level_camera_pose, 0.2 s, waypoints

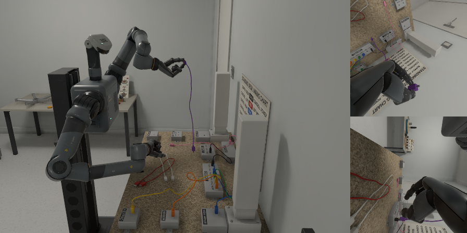R -76 677 1325, 74 55 40, -34 -21 92, 11, tips 17 27 123, 25 66 125, 6 44 75, -13 40 66. L 38 225 1461, 91 -37 16, -34 -92 -22, 4, tips 17 -31 124, 24 -58 125, 6 -45 64, -14 -43 56. Base. Camera 808, 0 34 94, 100 0 0
R481669581574555540466479592011t500500500i500500500m500500500r500500500 L510556615591463516466408478004t500500500i500500500m500500500r500500500 B500500500

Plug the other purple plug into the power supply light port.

R484671594575553540466480592012r500500499 L510557615591463516466408478000t502490497i499510497
